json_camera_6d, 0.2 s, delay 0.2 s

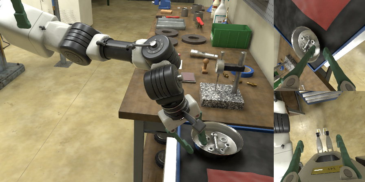R -294 -134 566, -1 86 50, -16 50 -85, 124. L 171 154 732, 44 70 57, -85 52 2, 30. Camera 593, 1 -86 -50
{"right": {"position": [-0.294, -0.134, 0.566], "rotation": [0.988, 0.089, -0.128, -0.156, 0.496, -0.854], "gripper": 0.124}, "left": {"position": [0.171, 0.154, 0.732], "rotation": [0.285, 0.490, -0.824, -0.853, 0.521, 0.015], "gripper": 0.030}}

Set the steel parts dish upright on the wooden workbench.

{"right": {"position": [-0.294, -0.134, 0.566], "rotation": [0.988, 0.090, -0.128, -0.156, 0.496, -0.854], "gripper": 0.124}, "left": {"position": [0.171, 0.156, 0.734], "rotation": [0.284, 0.488, -0.825, -0.852, 0.523, 0.017], "gripper": 0.000}}
